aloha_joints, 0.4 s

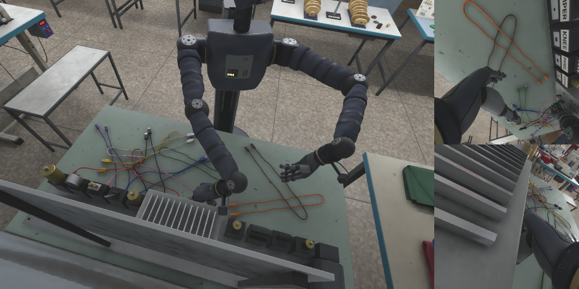R joints 81 -2 -92 26 -125 102 -38, 695 -183 50, 22 -8 -97, -34 -94 0, 10, tips 18 29 107, 18 65 108, 6 43 74, -10 41 66, -22 40 59. L joints 94 42 -100 75 -55 70 -68, 606 138 153, -5 -94 -34, -2 -34 94, 96, tips 15 12 123, 21 -106 124, 4 -106 125, -13 -107 122, -28 -104 102. Torso joints 652. Base. Camera 954 -179 862, -57 8 -82, 6 100 5
[1.645, 0.740, -1.740, 1.309, -0.955, 1.217, -1.191, 1.00, 0.015, 0.012, 0.123, 0.021, -0.106, 0.124, 0.004, -0.106, 0.125, -0.013, -0.107, 0.122, -0.028, -0.104, 0.102, 1.422, -0.037, -1.613, 0.455, -2.188, 1.778, -0.670, 0.11, 0.018, 0.029, 0.107, 0.018, 0.065, 0.108, 0.006, 0.043, 0.074, -0.010, 0.041, 0.066, -0.022, 0.040, 0.059, 0.652, 0.000, 0.000, 0.000]

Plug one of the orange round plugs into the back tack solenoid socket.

[1.645, 0.740, -1.740, 1.310, -0.955, 1.216, -1.190, 1.00, 0.015, 0.012, 0.123, 0.021, -0.106, 0.124, 0.004, -0.106, 0.125, -0.013, -0.107, 0.122, -0.028, -0.104, 0.102, 1.458, 0.057, -1.594, 0.677, -2.163, 1.882, -0.585, 0.11, 0.017, 0.028, 0.106, 0.018, 0.066, 0.108, 0.006, 0.044, 0.074, -0.010, 0.041, 0.066, -0.022, 0.040, 0.059, 0.652, 0.000, 0.000, 0.000]
